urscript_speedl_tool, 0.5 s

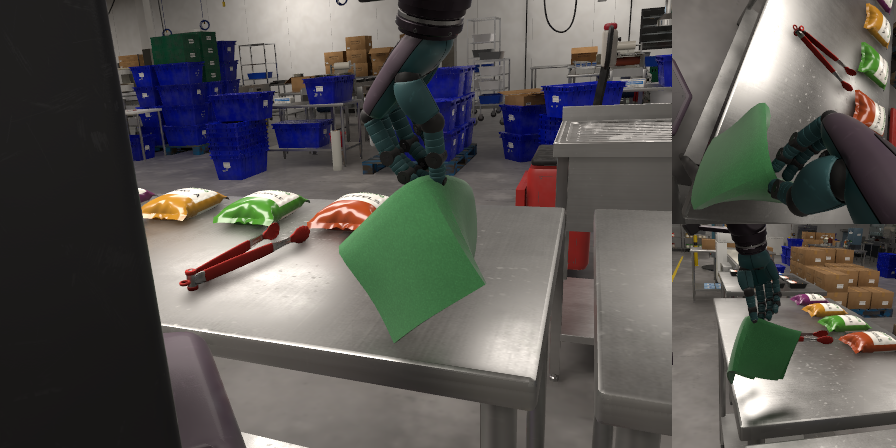R 82 112 545, 34 94 -8, -70 31 65, 4, tips 15 36 124, 21 56 126, 4 54 125, -13 49 122, -27 51 109. Camera 297, -2 27 96, 100 7 0

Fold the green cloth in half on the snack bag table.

speedl(in_tool([0.106, 0.024, 0.068, 0.13, 0.40, -0.01]), a=5)
rq_move(251)
set_thumb([0.000, 0.000, 0.000])
set_index([0.000, 0.000, 0.000])
set_middle([0.000, 0.000, 0.000])
set_ring([0.000, 0.000, 0.000])
set_little([0.000, 0.000, 0.000])
